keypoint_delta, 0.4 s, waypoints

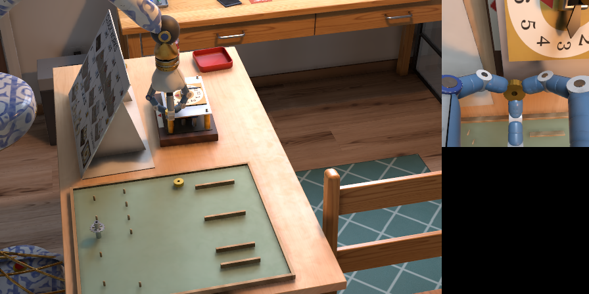R -153 1096 1637, 0 100 0, 92 0 -38, 18, tips 0 -18 132, 14 9 132, -14 8 132. Base. Camera 1183, -1 59 80, 100 2 0

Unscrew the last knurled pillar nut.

R499499500516500473485500528t500507496i490493493m510494493 B500500500
